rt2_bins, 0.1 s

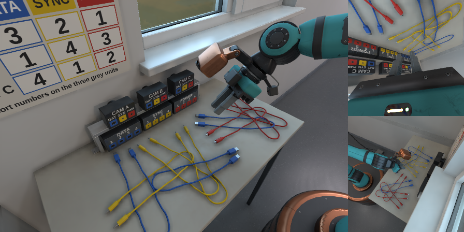R 488 382 154, 15 59 -79, -97 26 1, 22. Camera 131 655 506, 70 -26 -66, -37 -93 -3

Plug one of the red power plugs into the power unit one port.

0 133 122 117 135 127 146 205
